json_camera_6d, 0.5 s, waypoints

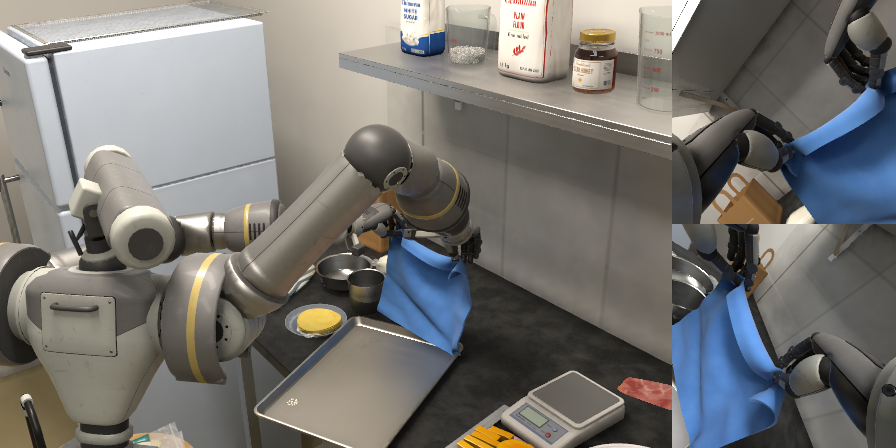R 244 73 1491, 19 82 55, 26 -58 77, 0, tips 17 40 101, 20 52 106, 3 44 104, -11 42 102, -23 44 92. L 131 21 1577, 54 50 68, -61 79 -10, 0, tips 18 -42 101, 23 -51 107, 4 -44 104, -10 -40 102, -24 -42 92. Camera 886, -5 -91 -41
{"right": {"position": [0.244, 0.073, 1.491], "rotation": [-0.947, 0.007, 0.320, 0.257, -0.578, 0.774], "gripper": 0.000, "thumb": [0.017, 0.040, 0.101], "index": [0.020, 0.052, 0.106], "middle": [0.003, 0.044, 0.104], "ring": [-0.011, 0.042, 0.102], "little": [-0.023, 0.044, 0.092]}, "left": {"position": [0.131, 0.021, 1.577], "rotation": [0.583, 0.358, -0.729, -0.606, 0.790, -0.096], "gripper": 0.000, "thumb": [0.018, -0.042, 0.101], "index": [0.023, -0.051, 0.107], "middle": [0.004, -0.044, 0.104], "ring": [-0.010, -0.040, 0.102], "little": [-0.024, -0.042, 0.092]}}

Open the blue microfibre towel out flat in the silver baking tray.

{"right": {"position": [0.247, 0.073, 1.502], "rotation": [-0.947, 0.007, 0.320, 0.257, -0.578, 0.774], "gripper": 0.000, "thumb": [0.016, 0.060, 0.090], "index": [0.017, 0.031, 0.098], "middle": [0.004, 0.039, 0.101], "ring": [-0.011, 0.042, 0.102], "little": [-0.023, 0.043, 0.092]}, "left": {"position": [0.135, 0.022, 1.590], "rotation": [0.566, 0.358, -0.743, -0.558, 0.830, -0.025], "gripper": 0.000, "thumb": [0.017, -0.061, 0.090], "index": [0.016, -0.029, 0.097], "middle": [0.004, -0.038, 0.101], "ring": [-0.010, -0.040, 0.102], "little": [-0.024, -0.042, 0.092]}}
